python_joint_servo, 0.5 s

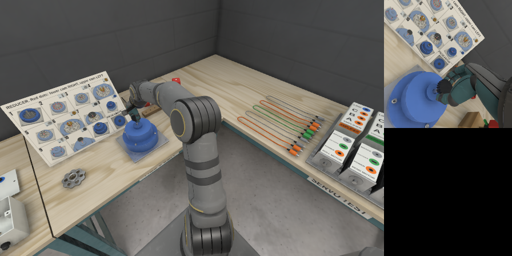R joints 36 28 31 88 -11 31 -6, 596 -85 159, 0 0 -100, 100 1 0, 32, tips 13 17 104, 20 62 105, 5 62 105. Torso joints 515. Base. Camera 0 105 670, 52 -47 -71, -67 -75 0
arm.servo_j([0.634, 0.493, 0.534, 1.533, -0.191, 0.542, -0.112])
arm.gripper.move(0.032)
arm.move_thumb(0.013, 0.017, 0.104)
arm.move_index(0.020, 0.062, 0.105)
arm.move_middle(0.005, 0.062, 0.105)
torso.move(0.515)
base.move(0.000, 0.000, 0.000)

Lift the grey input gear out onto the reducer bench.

arm.servo_j([0.885, 0.572, 0.610, 1.506, -0.084, 0.552, -0.403])
arm.gripper.move(0.017)
arm.move_thumb(0.016, 0.052, 0.090)
arm.move_index(0.018, 0.044, 0.100)
arm.move_middle(0.005, 0.046, 0.099)
